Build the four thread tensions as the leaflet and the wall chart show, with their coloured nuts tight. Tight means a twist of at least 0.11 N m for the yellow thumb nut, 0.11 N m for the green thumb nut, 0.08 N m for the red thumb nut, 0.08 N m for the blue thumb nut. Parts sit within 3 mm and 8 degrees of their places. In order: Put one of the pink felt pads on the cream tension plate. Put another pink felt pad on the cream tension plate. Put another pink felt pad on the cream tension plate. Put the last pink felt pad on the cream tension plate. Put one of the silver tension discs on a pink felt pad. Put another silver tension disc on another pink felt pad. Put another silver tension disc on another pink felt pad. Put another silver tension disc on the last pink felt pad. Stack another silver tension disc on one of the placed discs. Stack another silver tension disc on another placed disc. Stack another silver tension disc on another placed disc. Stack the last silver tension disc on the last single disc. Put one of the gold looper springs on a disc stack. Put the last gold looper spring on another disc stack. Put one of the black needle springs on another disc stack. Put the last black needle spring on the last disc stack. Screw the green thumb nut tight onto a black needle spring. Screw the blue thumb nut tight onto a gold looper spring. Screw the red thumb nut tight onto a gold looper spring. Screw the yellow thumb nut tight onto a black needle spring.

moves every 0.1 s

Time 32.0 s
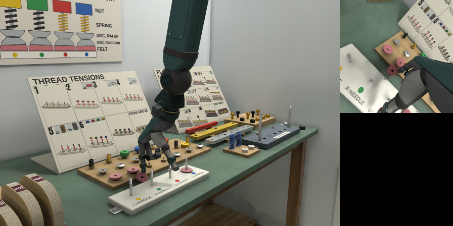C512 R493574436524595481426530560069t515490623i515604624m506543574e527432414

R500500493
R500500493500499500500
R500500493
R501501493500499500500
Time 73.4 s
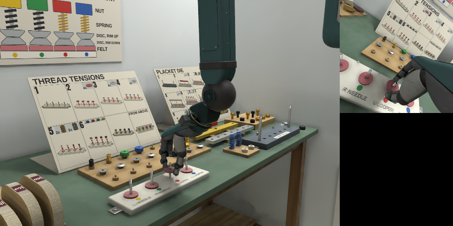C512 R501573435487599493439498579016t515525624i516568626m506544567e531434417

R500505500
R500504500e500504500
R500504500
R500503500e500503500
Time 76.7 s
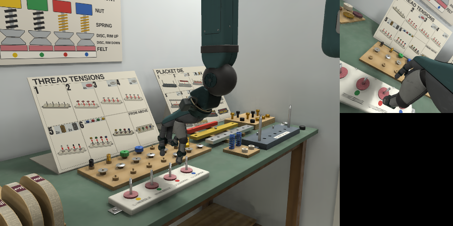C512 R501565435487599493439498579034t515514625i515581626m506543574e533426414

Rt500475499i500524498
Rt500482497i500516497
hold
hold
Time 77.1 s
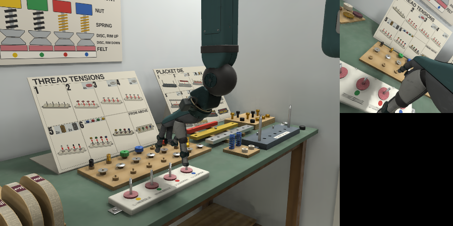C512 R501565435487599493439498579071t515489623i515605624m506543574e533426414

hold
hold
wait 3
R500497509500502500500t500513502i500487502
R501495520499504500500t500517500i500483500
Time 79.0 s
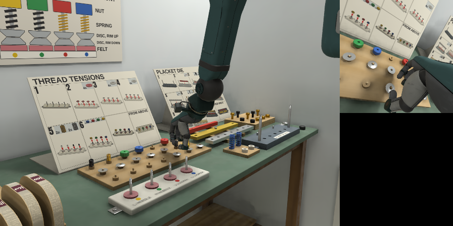C512 R507575479487599494461500592021t516522606i517572607m506543574e546441431

Rt500501500i500500501m501500500
R501500500500500500500t500500501i500501500
R500500501i500501500m500500501
R499505501
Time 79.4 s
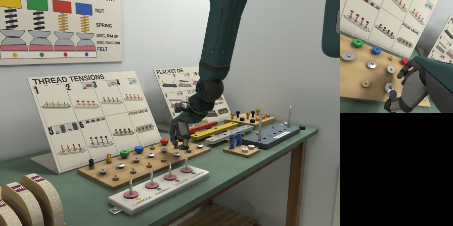C512 R507575479487599494461500592021t516522607i517572607m507543574e546441431

R499510501t500500499
R500512500t500500499
R500510500
R501508500
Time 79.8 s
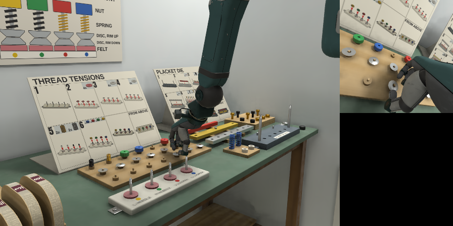C512 R507580479487599494461500592021t516522606i517572607m506543575e546445431

R501506500
R500503501
hold
hold
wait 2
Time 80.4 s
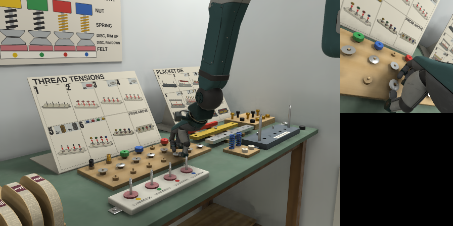C512 R507581479487599494461500592021t516522606i517572607m506543575e546447432

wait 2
Rt501505500i501495500
hold
Ri500495500
Ri500495500
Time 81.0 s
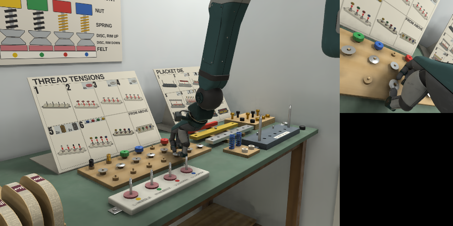C512 R507581479487599494461500592014t517526606i517567607m506543575e546447432

Rt500501500i500496500
Rt500502500i500495500
Rt500503500i500495500
Rt499500500i500499500
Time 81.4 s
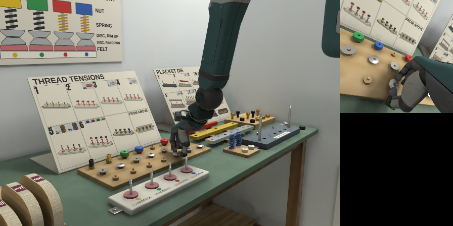C512 R507581479487599494461500592011t517528607i518563608m506543575e546447432

Rt500502499i500498499m500500498
Rm500500497
Rt501503499i501497499m500500497
Rm500500497
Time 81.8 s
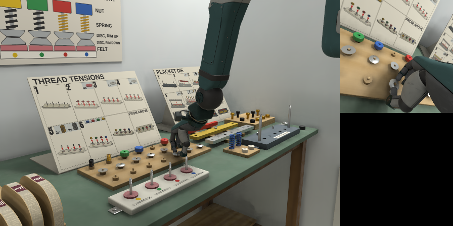C512 R507581479487599494461500592010t518528607i518563608m506543571e546447432

Rm500500497
Rm500500497
hold
R500498500
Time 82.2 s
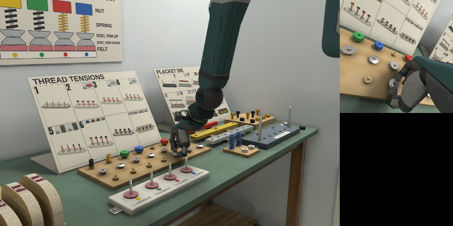C512 R507581479487599494461500592009t518529607i518563608m506544568e546447432

R500493500e500493500
R500487500e500487500
R500486500e500486500
R500492500
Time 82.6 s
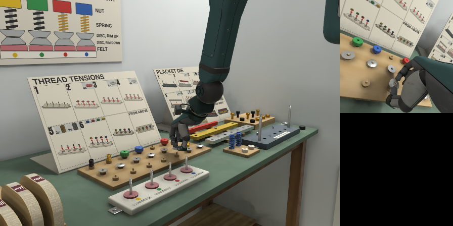C512 R507576479487599494461500592009t518529607i518563608m506543568e546442432

hold
hold
hold
R502492494
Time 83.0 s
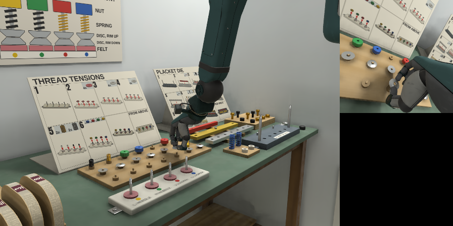C512 R507576479487599494461500592009t518529607i518563608m506543568e546442432

R503485486499499500500
R505477478499498499500
R506474472499498499500
R506480463499497500500
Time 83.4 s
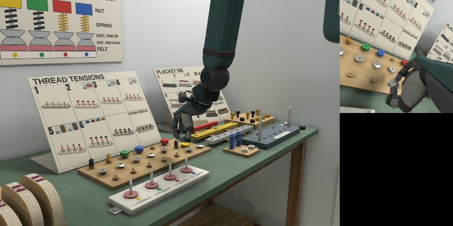C512 R509566469487599493459501591009t518529607i518563608m506543568e545431429

R506490456499496500500
R506503457500495500500
R506511461501495500500
R506513470
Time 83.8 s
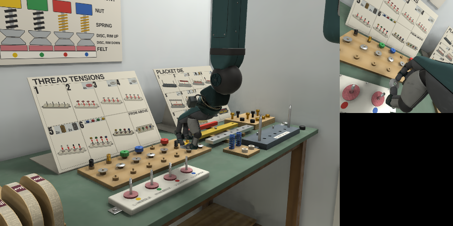C512 R512568451488599493453500588009t518529607i518563608m506543568e542428425

R504510479500498500500
R502506489
R500502496500499500500
hold
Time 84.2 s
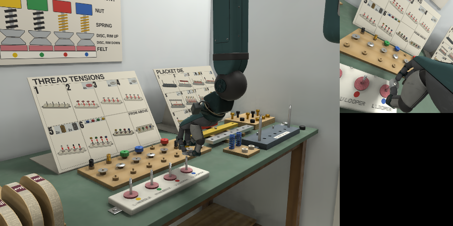C512 R513570448488599493451500587009t518529607i518563608m506543568e540430424

hold
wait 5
R500501500
R500502500
R500502500
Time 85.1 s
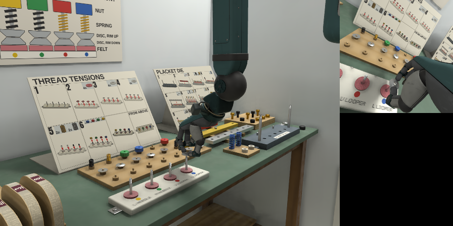C512 R513570448488599493451500587009t518529607i518563608m506543568e540430424

R500502500e500503500
R500503500e500503500
R500503500e500504500
R500503500e500504500
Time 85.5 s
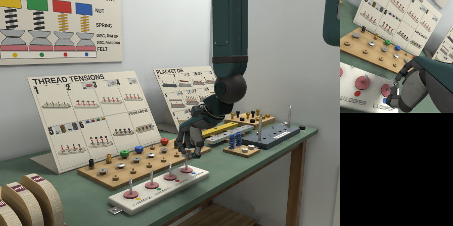C512 R513571448487599493451500587009t518529607i518563608m506543568e540432424

R500504500e500504500
R500504500e500505500
R500505500e500505500
R500505500e500505500
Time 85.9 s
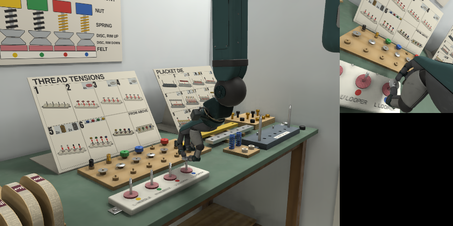C512 R513574447487599493451500587009t518529607i518563608m506543568e539434424

R500505500e501505500
R500505500
R500505500e500505500
R500505500e500505500
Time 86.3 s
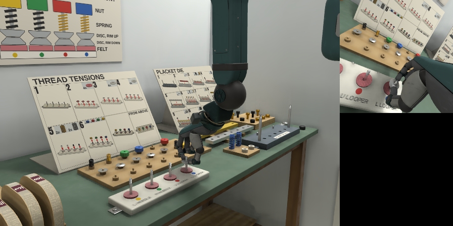C512 R513576447487599493451500587009t518529607i518563608m506543568e540436424

R501505500
R500504500e500504500
R500504500e500505500
R500504500e500505500
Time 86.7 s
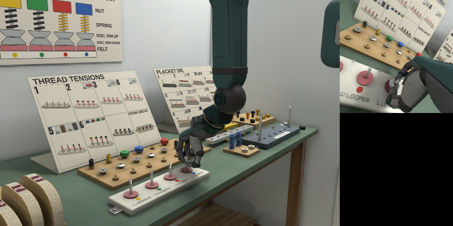C512 R513578447487599493451500587009t518529607i518563608m506543568e540438424

R500504500e500504500
R500504500e500504500
R500503500e500504500
R500503500e500503500
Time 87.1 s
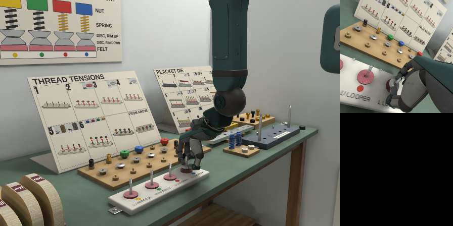C512 R513579447487599493451500587009t518529607i518563608m506543568e540439424

hold
R500502500e500502500
hold
hold
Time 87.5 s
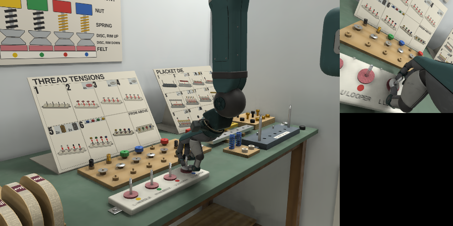C512 R513580447487599493451500587009t518529607i518563608m506543568e540440424

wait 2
Rt500501500i500498499
Rt500501500i500499500
Rt500498500i500502500
Rt500495501i500504500
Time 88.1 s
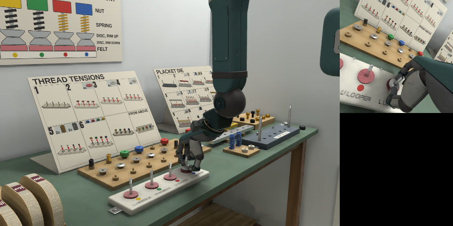C512 R513580447487599493451500587009t518529607i518563608m506543568e539440424

Rt499492500i499510500m500500501
Rt499495499m500500503
Ri499505499m500500505
Ri499501499
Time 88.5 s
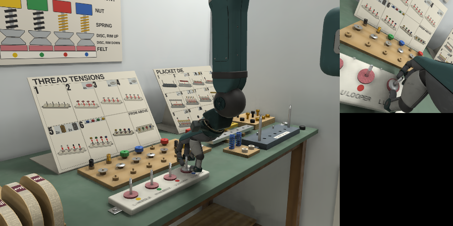C512 R513580447487599493451500587021t517522606i517573608m506543571e539440424

Rm500500503
hold
R500496500
R500487500
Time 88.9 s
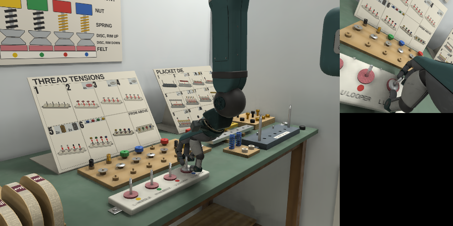C512 R513580447487599493451500587021t517522606i517572607m506543574e540440424

R501477502
R502469507500502500500
R503467516499504500500
R503473532499506500500
